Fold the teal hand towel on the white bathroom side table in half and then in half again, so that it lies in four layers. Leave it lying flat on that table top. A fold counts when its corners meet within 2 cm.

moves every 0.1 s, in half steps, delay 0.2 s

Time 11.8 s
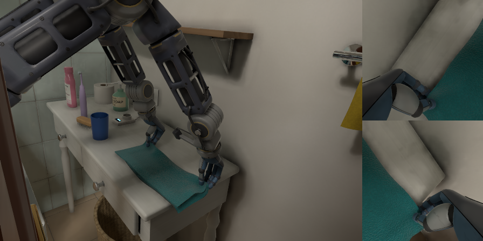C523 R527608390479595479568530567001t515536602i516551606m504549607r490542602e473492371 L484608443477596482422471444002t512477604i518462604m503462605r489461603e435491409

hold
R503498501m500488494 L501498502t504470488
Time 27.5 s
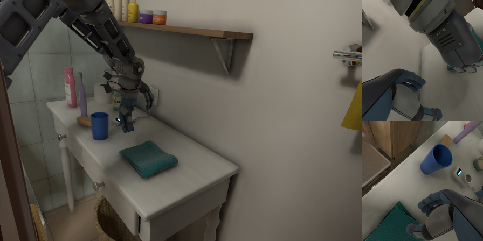C523 R463588436525587456459550576036t512515605i518563605m504563605r490563602e433479388 L467580471503600501405503530055t513495604i517427605m504427605r490426603e385487450

R547462416527522513500
R553466405528522513500
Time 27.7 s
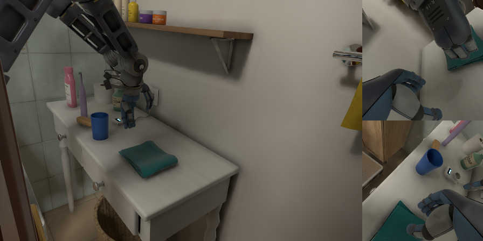C523 R466584430517592464463540584036t512515605i518563605m504563605r490563602e437473379 L467580471503600501405503530055t513495604i517427605m504427605r490426603e385487450

R555466402528522511500
R556466401527522509500
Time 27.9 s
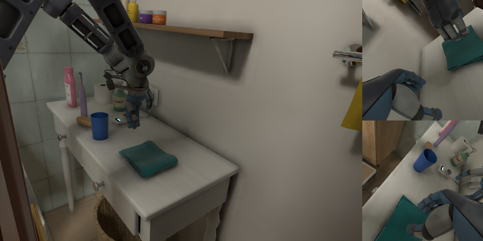C523 R471580420510596472468529590036t512515605i518563605m504563605r490563602e442469368 L468580471503600501405503530055t513495604i517427605m504427605r490426603e385487450

R552468407526520507500
R540476427521516505500
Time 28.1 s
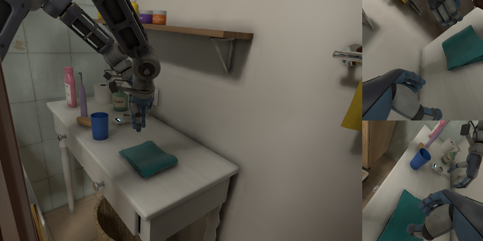C523 R477577410505598481475519595036t512515605i518563605m504563605r490563602e444466357 L468580471503600501405503530055t513495604i517427605m504427605r490426603e385487450

R527484449513510501500
R513490473507504502500
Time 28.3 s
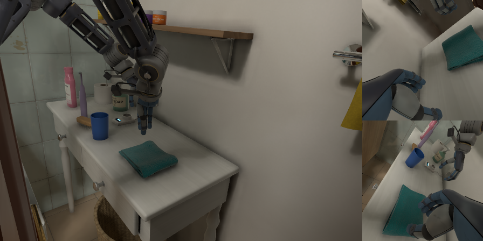C523 R482574402502599490481510598036t512515605i518563605m504563605r490563602e445464351 L468580471503600501405503530055t513495604i517427605m504427605r490426603e385487450

hold
R499498498500500500500
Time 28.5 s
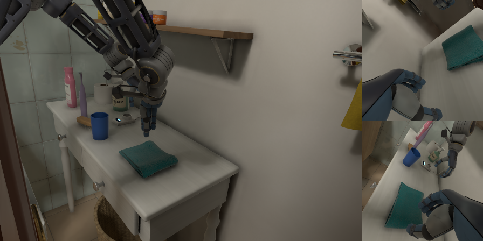C523 R484573399502600493483507598036t512515605i518563605m504563605r490563602e445464348 L468580471503600501405503530055t513495604i517427605m504427605r490426603e385487450

hold
hold
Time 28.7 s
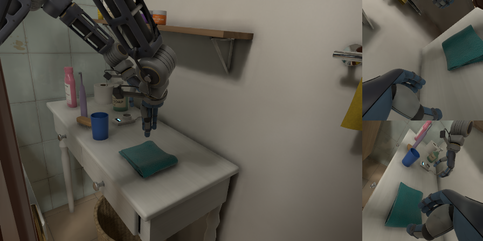C523 R484573399501600493483507598036t512515605i518563605m504563605r490563602e445464348 L468580471503600501405503530055t513495604i517427605m504427605r490426603e385487450

hold
hold
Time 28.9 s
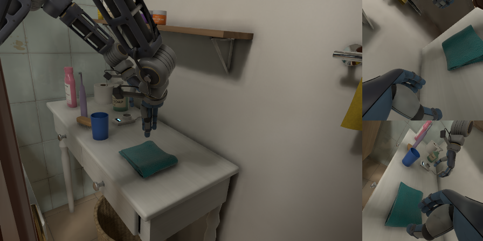C523 R484573399502600493483507598036t512515605i518563605m504563605r490563602e445464348 L468580471503600501405503530055t513495604i517427605m504427605r490426603e385487450

hold
hold
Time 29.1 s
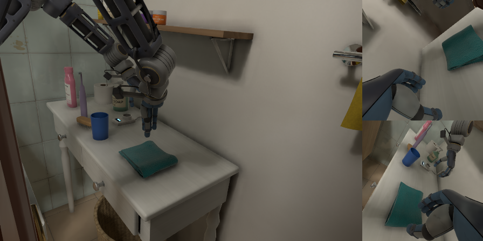C523 R484573399502600493483507598036t512515605i518563605m504563605r490563602e445464348 L468580471503600501405503530055t513495604i517427605m504427605r490426603e385487450

hold
hold
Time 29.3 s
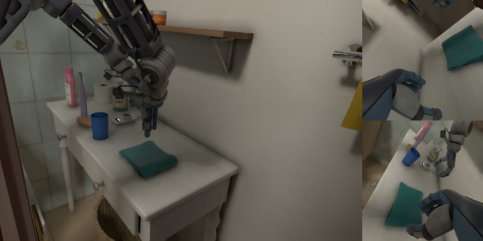C523 R484573399502600493483507598036t512515605i518563605m504563605r490563602e445464348 L468580471503600501405503530055t513495604i517427605m504427605r490426603e385487450

done
